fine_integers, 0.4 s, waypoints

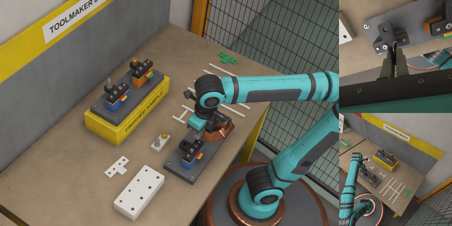R 348 168 166, 4 -1 -100, -25 -97 0, 6. Camera 147 1043 1292, 22 -62 -76, -91 -41 7
34832,16758,16559,31139,-3927,588,559

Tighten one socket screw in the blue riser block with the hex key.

34884,16632,16380,31139,-3929,589,0
